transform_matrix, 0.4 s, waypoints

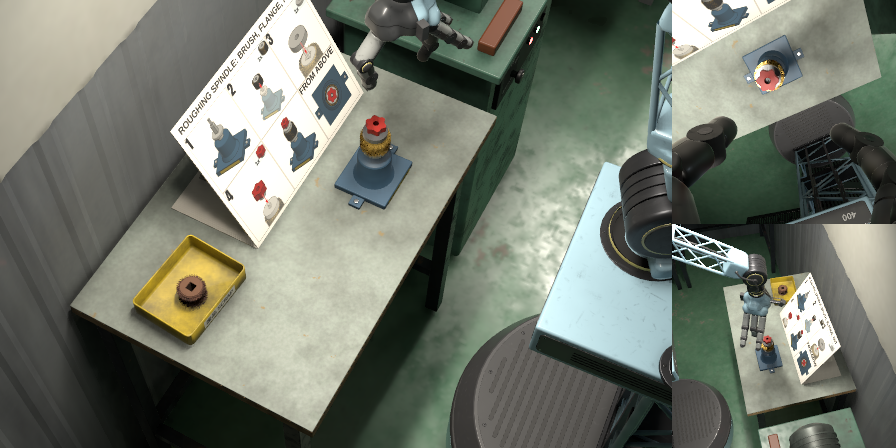R 546 -69 321, 1 0 -100, -52 -85 0, 87, tips 0 -56 175, 30 122 159, 0 54 178, -30 122 160. Camera 135 1018 1656, 23 -48 -85, -90 -43 0
matrix: 0.854 -0.520 0.006 0.546 -0.520 -0.854 -0.002 -0.069 0.006 -0.001 -1.000 0.321; gripper: 0.087; thumb: 0.000 -0.056 0.175; index: 0.030 0.122 0.159; middle: 0.000 0.054 0.178; ring: -0.030 0.122 0.160

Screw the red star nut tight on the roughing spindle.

matrix: 0.866 -0.500 -0.002 0.546 -0.500 -0.866 0.002 -0.070 -0.003 -0.001 -1.000 0.325; gripper: 0.100; thumb: 0.000 -0.063 0.175; index: 0.030 0.125 0.156; middle: 0.000 0.061 0.178; ring: -0.030 0.126 0.155
